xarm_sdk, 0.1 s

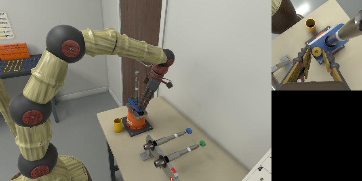R 542 56 1015, -26 22 -94, 65 76 0, 33. Camera 130 -501 1506, 47 72 -51, 84 -54 2
arm.set_servo_cartesian([542.5, 56.0, 1014.5, 179.9, -20.1, 139.6])
arm.set_gripper_position(214)

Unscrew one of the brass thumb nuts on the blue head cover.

arm.set_servo_cartesian([540.5, 54.1, 1013.7, 180.0, -20.1, 119.8])
arm.set_gripper_position(264)
